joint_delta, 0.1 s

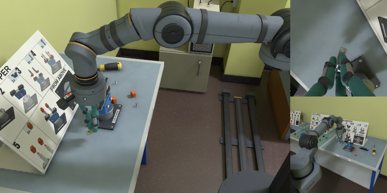R joints -22 12 77 38 -20 74 71, 722 152 67, 4 1 -100, 99 15 4, 10. Torso joints 825. Base. Camera 436 707 733, 15 -73 -67, -98 -19 -1

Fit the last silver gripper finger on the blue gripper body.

R513493452524489537441497 B500500500
